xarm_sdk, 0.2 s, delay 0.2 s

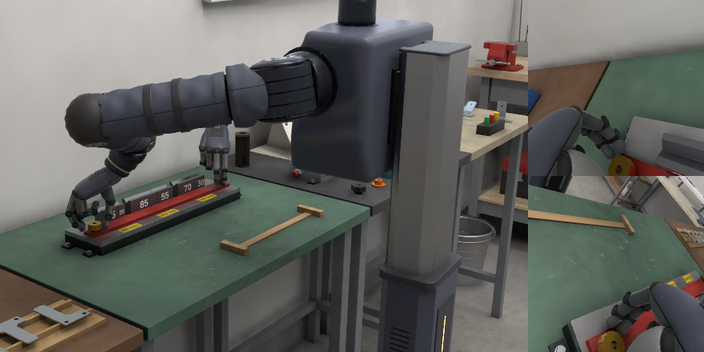R 539 -228 58, 1 1 -100, -55 84 1, 35, tips 15 22 125, 23 72 125, 6 72 125, -10 40 66, -21 39 59. L 567 202 58, 1 -1 -100, -71 -71 0, 34, tips 15 -22 125, 24 -71 125, 6 -72 125, -10 -40 66, -21 -39 60. Base. Camera -628 1330 689, 53 -79 -31, -83 -56 1
right.set_servo_cartesian([539.0, -228.0, 57.9, 179.7, 0.7, -146.8])
right.set_gripper_position(309)
right.move_thumb(15.0, 22.0, 124.5)
right.move_index(23.4, 71.6, 125.3)
right.move_middle(6.4, 72.1, 125.0)
right.move_ring(-9.8, 39.9, 65.8)
right.move_little(-21.1, 39.4, 59.4)
left.set_servo_cartesian([566.5, 201.8, 58.4, 179.9, -0.6, -44.9])
left.set_gripper_position(304)
left.move_thumb(15.5, -22.2, 124.7)
left.move_index(23.9, -71.5, 125.4)
left.move_middle(5.8, -71.6, 125.0)
left.move_ring(-9.7, -40.0, 65.8)
left.move_little(-21.4, -39.5, 59.6)
base.move(0.0, 0.0, 0.0)

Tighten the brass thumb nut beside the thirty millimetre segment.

right.set_servo_cartesian([539.6, -228.4, 58.5, 179.8, 0.1, -109.0])
right.move_thumb(14.3, 21.7, 124.6)
right.move_middle(6.3, 72.8, 125.6)
right.move_ring(-9.8, 39.8, 65.7)
right.move_little(-21.7, 39.4, 58.9)
left.set_servo_cartesian([564.4, 201.1, 57.9, 179.9, 0.0, -5.7])
left.set_gripper_position(303)
left.move_thumb(15.5, -21.4, 124.7)
left.move_index(23.9, -72.2, 125.4)
left.move_middle(6.6, -71.7, 125.2)
left.move_ring(-9.8, -40.0, 65.6)
left.move_little(-20.9, -39.4, 59.0)
base.move(0.1, 0.0, 0.0)
